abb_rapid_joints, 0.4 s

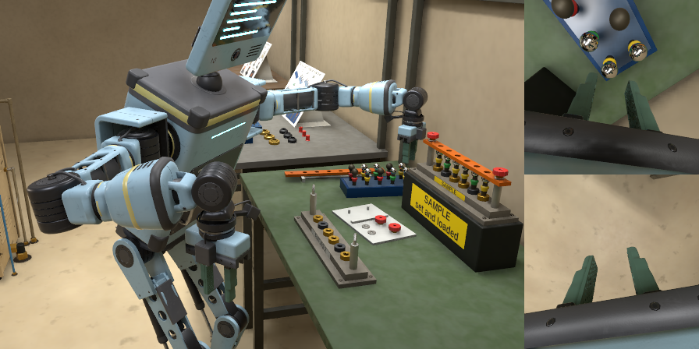R joints 112 79 -79 101 -88 101 -65, 435 -486 181, 0 1 -100, 100 -6 0, 38. L joints 108 67 -81 67 86 -94 -13, 515 580 129, -1 0 -100, 22 97 0, 35. Torso joints 440. Base. Camera 913 -1187 731, -45 82 -36, 88 48 0
T_ROB_R: MoveAbsJ [112.3,79.2,-78.5,101.1,-87.6,100.6,-64.6], vmax, fine, tool0;
T_ROB_R: g_MoveTo 38.2;
T_ROB_L: MoveAbsJ [108.5,67.0,-81.0,66.9,86.3,-94.3,-13.3], vmax, fine, tool0;
T_ROB_L: g_MoveTo 35.3;
Set_torso [439.9];
Set_base [0.0,0.0,0.0];

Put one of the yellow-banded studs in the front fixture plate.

T_ROB_L: MoveAbsJ [105.9,67.6,-81.1,68.2,86.4,-91.8,-12.1], vmax, fine, tool0;
Set_base [-0.2,0.1,0.0];
